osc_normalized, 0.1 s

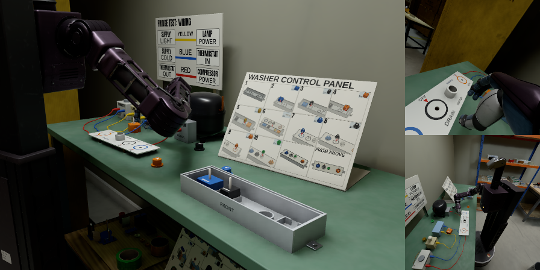R 307 -123 85, -16 34 -93, 21 93 31, 36, tips 13 15 104, 20 64 106, 5 64 105, -8 34 56, -18 33 50. Base. Camera -641 -969 380, 82 51 -26, 53 -85 0

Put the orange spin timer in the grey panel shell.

[0.077, 0.094, 0.010, -0.017, -0.033, 0.188, 0.10, 0.000, 0.000, 0.000, 0.000, 0.000, 0.000, 0.000, 0.000, 0.000, 0.000, 0.000, 0.000, 0.000, 0.000, 0.000, 0.000, 0.000, 0.000]
